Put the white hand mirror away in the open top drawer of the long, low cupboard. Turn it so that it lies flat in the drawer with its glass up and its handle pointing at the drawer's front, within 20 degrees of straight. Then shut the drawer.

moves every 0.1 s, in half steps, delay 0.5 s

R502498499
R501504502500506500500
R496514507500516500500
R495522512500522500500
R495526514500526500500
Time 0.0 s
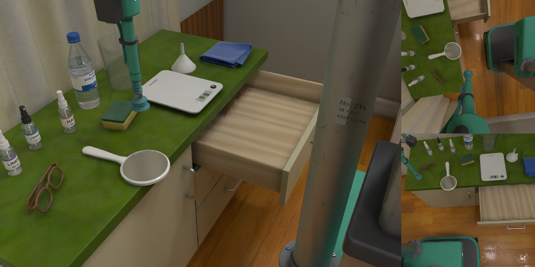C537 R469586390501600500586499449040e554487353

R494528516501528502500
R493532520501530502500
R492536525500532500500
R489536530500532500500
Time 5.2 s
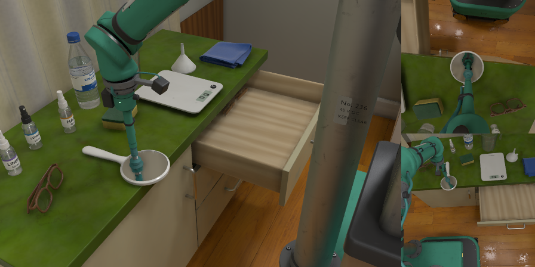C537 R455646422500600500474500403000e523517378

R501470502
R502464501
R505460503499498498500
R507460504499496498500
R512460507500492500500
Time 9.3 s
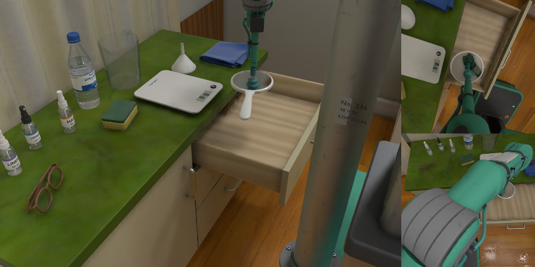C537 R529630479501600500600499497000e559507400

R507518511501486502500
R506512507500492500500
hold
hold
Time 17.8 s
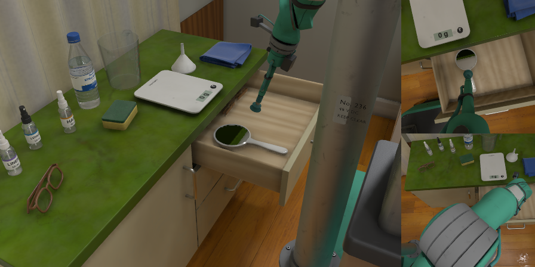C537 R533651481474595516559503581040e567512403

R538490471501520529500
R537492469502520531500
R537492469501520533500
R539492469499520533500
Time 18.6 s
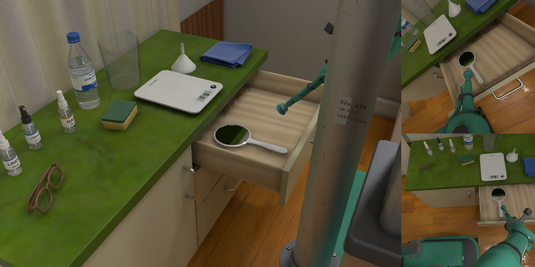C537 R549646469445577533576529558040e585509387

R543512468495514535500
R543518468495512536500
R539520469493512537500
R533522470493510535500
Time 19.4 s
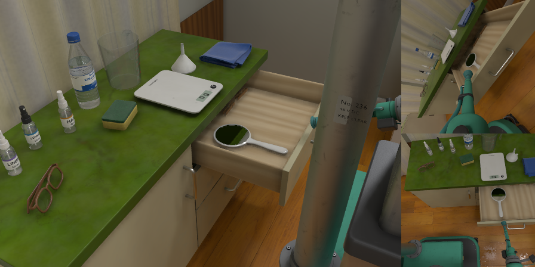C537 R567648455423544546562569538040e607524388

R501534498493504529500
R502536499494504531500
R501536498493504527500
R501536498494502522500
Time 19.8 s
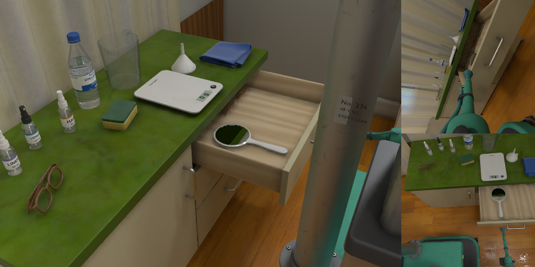C537 R572654451417526549544584530040e620540393

R501532498496502518500
R498530501497502511500
R493524506
R484520510
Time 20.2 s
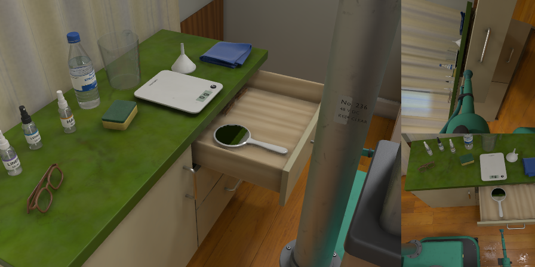C537 R573662450414509550524594525040e627559398

R475516515
R469512517500500500500
R480504511
R493500504
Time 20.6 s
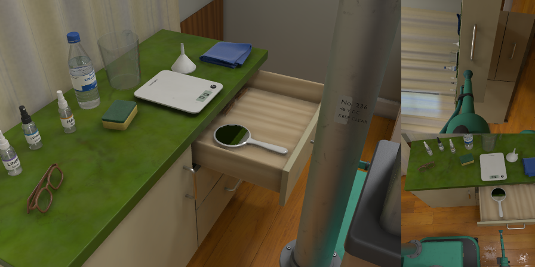C537 R572670450414500551513597522040e629574400

hold
hold
R496498501
R491500505
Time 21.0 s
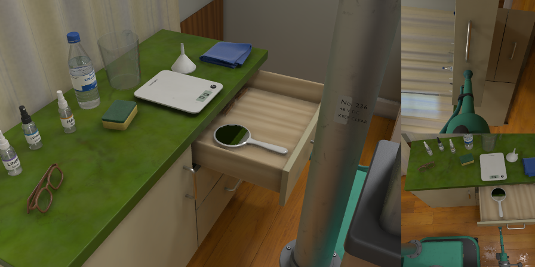C537 R567673454414500550513597522040e626578403

R489500505
R491500506
R491498505
R491498505
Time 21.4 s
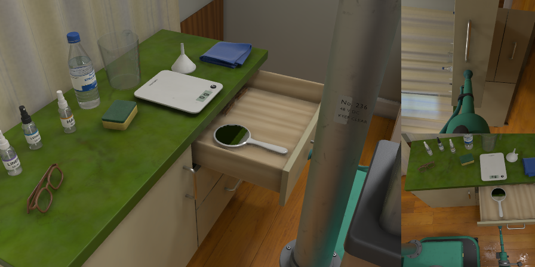C537 R567673454414500551513597522040e625578404

R491498505
R491498505
R489498505
R486496508
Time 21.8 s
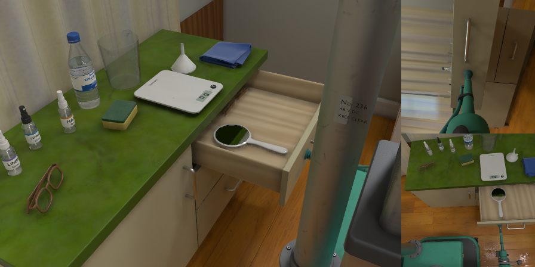C537 R564674455414500551513597522040e623578405

R482496509
R478496512
R473498515
R471498516
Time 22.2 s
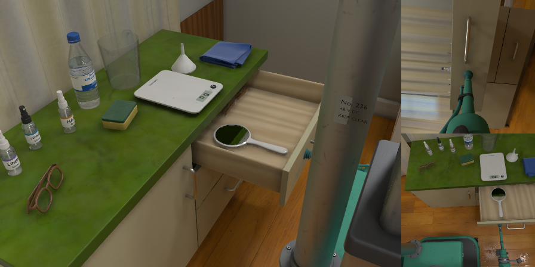C537 R563674456414501551513597522040e622578406

R469498517
R467498517
R466500519
R466500519
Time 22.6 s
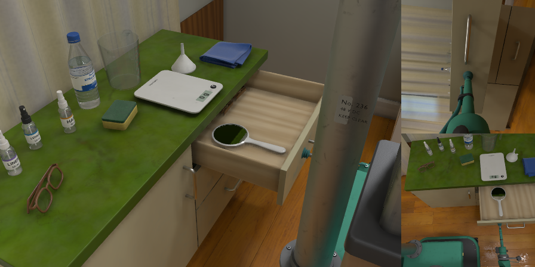C537 R559673458414500551513597522040e619578407

R466498519
R465498518
R463498518
R463498518
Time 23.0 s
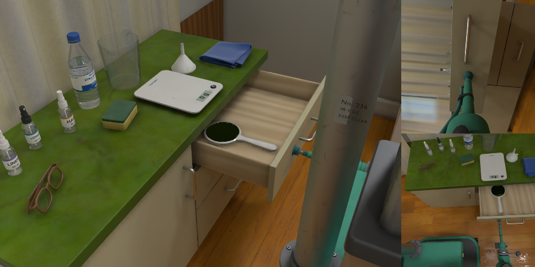C537 R553673462414500551513597522040e614578410

R465498518
R467498517
R469496517
R469496517
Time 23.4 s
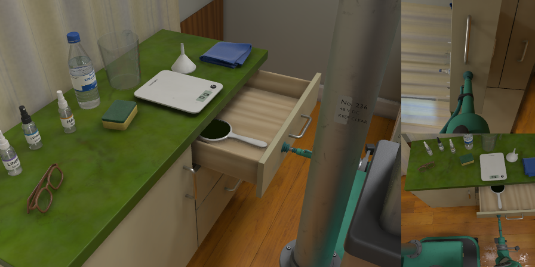C537 R547674466414500551513597522040e608578412

R466496519
R464496520
R466496519
R467496517
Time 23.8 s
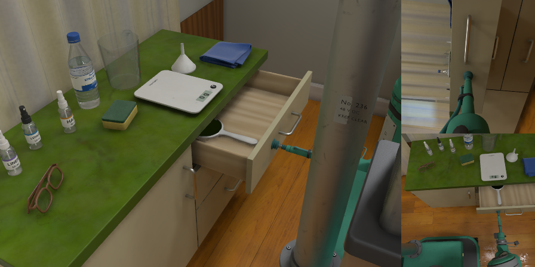C537 R540674470414500551513597522040e603579415

R465496518
R463496518
R465494518
R465494518
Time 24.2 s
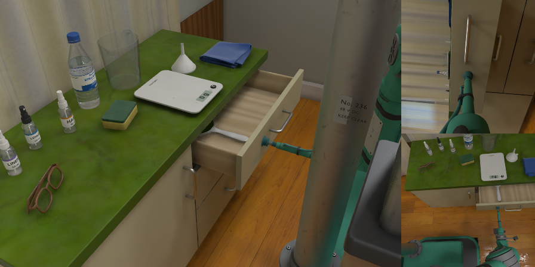C537 R534674473414500551513597522040e597579417

R465494518
R463496518
R464498520
R466500519
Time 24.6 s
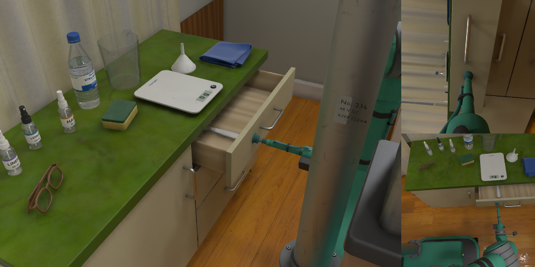C537 R527673477414500551513597522040e592579418

R469500517
R471500516
R475498515
R477498514
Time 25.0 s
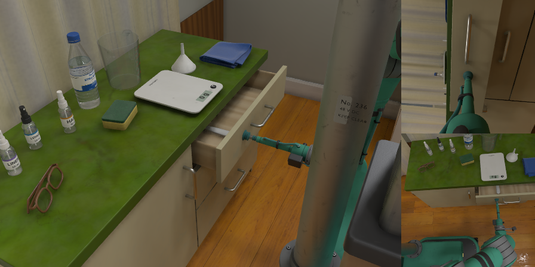C537 R521673481414500551513597522040e586580419

R480496511
R484496510
R486496510
R488496509
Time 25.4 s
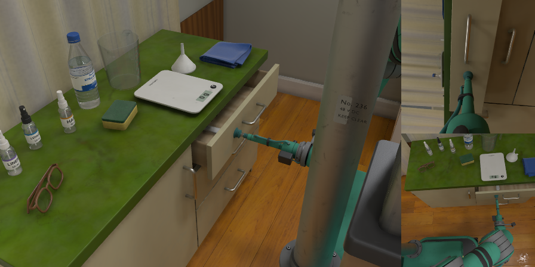C537 R515674484414500551513597522040e582580420

hold
hold
hold
R495496505
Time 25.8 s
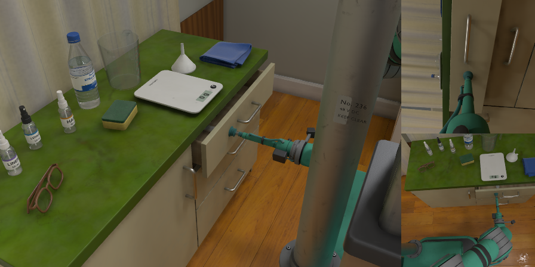C537 R512674486414501551513597521040e579581421

R489496507
R486496510
R486496508
R486496508
R484496509
R484494509
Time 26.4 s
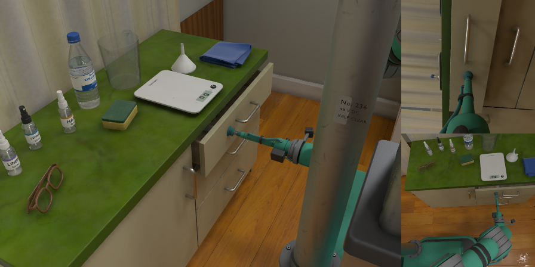C537 R511674487414501551513597521040e578581421

R486494508
R488494507
R488496507
R488496507
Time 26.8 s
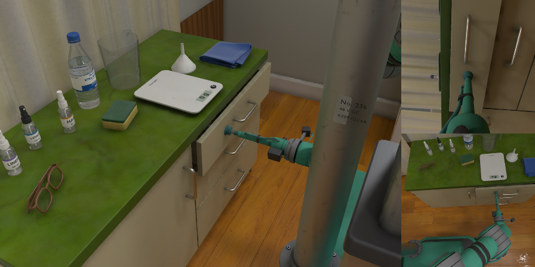C537 R509674488414501551513597521040e577581421

R488494507
R489494507
R489494507
R489496507
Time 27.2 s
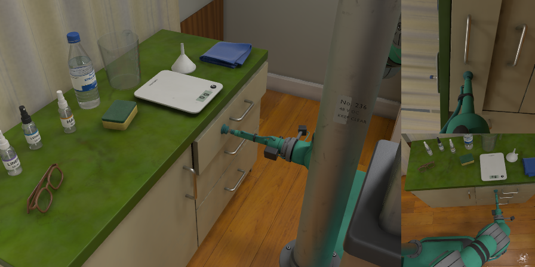C537 R506674489414501551513597522040e575582422

R489496507
R489496507
R489496507
R489496507
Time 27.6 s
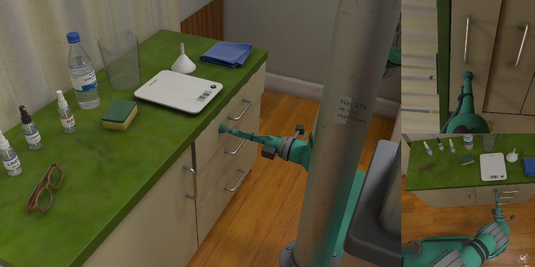C537 R505674490414501551513597521040e574582422

R491496506
R489496507
R488496507
R500498500500500500500
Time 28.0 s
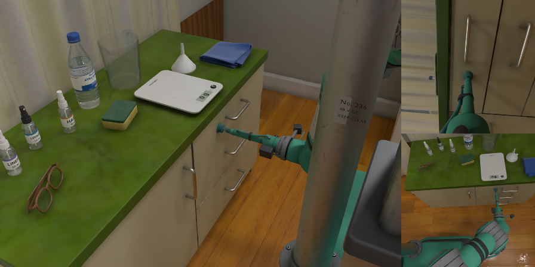C537 R503674491414501551513597521040e573582422

hold
R498496501
hold
hold
R496496501
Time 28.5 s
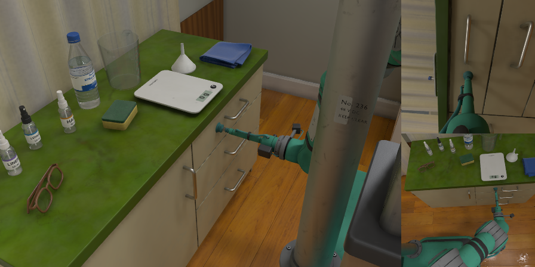C537 R503674491414501551514597521040e572582422

R498496501
R505494497
R514494492
R526496487
R538498479
R550500470
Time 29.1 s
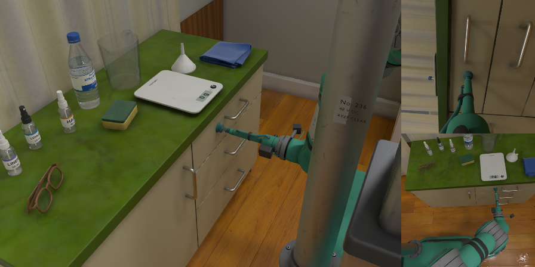C537 R503674491414501551514597521040e573582422

R559500464
R561498463
R560498461
R555496465502498501500
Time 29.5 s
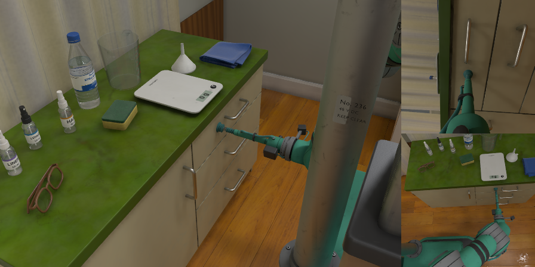C537 R507674489414501551514597521040e575581422

R549498468
R539496477
R531494483
R520496490500500500500
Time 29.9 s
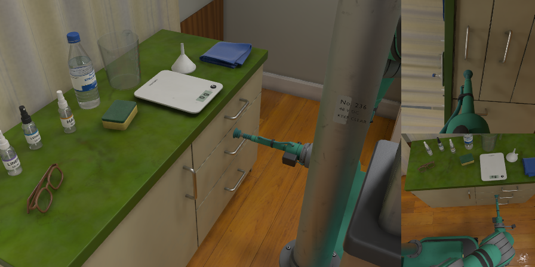C537 R520674481414501551514597521040e584580420

R512498493
hold
hold
hold
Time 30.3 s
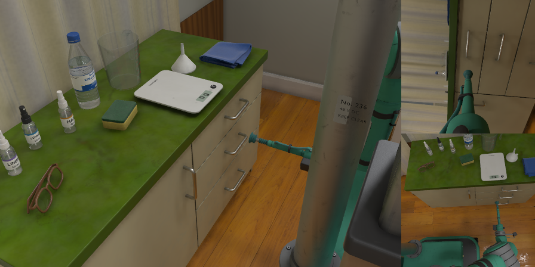C537 R530673475414500551514597522040e593579418

hold
hold
hold
hold
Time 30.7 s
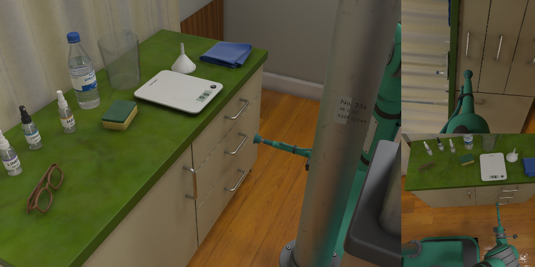C537 R532673474414501551514597522040e595579417

hold
hold
hold
hold
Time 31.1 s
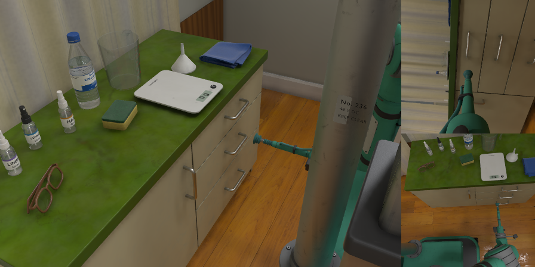C537 R532673474414501551514597522040e595579417

hold
hold
hold
hold
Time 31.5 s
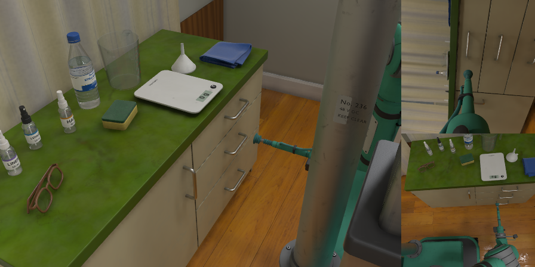C537 R532673474414501551514597522040e595579417

done
